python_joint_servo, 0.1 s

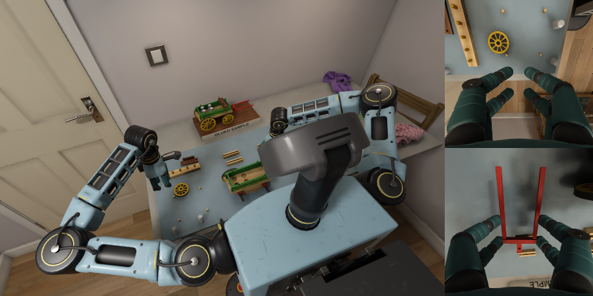R joints 114 42 -126 108 -83 64 157, 471 -181 851, 9 -1 -100, 13 99 0, 49, tips 19 -31 131, 19 34 131, -19 33 131, -19 -32 131. L joints 113 73 -98 118 -78 99 -136, 402 297 985, 0 0 -100, -100 2 0, 15, tips 19 15 131, 19 -16 131, -19 -16 131, -19 16 131. Torso joints 625. Base. Camera -100 190 1629, 66 -16 -74, -33 -94 -8
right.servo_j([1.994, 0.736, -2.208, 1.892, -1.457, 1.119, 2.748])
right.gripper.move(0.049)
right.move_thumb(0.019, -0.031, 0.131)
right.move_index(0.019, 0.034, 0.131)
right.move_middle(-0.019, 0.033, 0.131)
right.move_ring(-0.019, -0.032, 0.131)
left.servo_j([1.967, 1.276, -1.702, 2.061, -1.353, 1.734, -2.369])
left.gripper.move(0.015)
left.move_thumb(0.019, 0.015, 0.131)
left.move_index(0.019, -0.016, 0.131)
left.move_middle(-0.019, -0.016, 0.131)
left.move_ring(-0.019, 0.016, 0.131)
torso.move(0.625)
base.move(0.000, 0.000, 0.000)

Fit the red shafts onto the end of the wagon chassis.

right.servo_j([2.015, 0.797, -2.203, 1.966, -1.463, 1.133, 2.543])
right.gripper.move(0.034)
right.move_thumb(0.019, -0.020, 0.128)
right.move_index(0.019, 0.016, 0.128)
right.move_middle(-0.019, 0.014, 0.127)
right.move_ring(-0.019, -0.014, 0.127)
left.move_thumb(0.019, 0.016, 0.131)
